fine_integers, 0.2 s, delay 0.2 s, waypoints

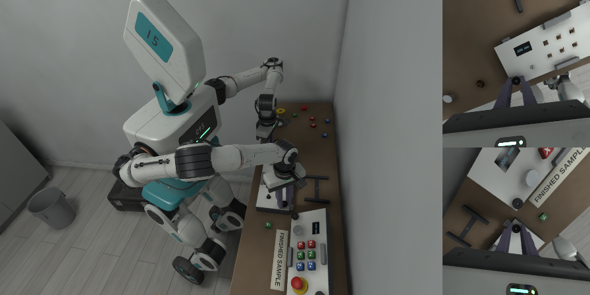R 446 19 52, 0 0 -100, -65 -76 0, 23. L 286 237 52, 0 0 -100, 4 -100 0, 23. Base. Camera 664 -516 868, -48 57 -67, 84 53 -16
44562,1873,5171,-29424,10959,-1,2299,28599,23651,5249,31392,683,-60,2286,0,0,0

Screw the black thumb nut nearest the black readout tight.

44490,1868,5253,-27419,15302,-9,3199,28600,23654,5245,31139,-4085,-65,3186,-2,7,3
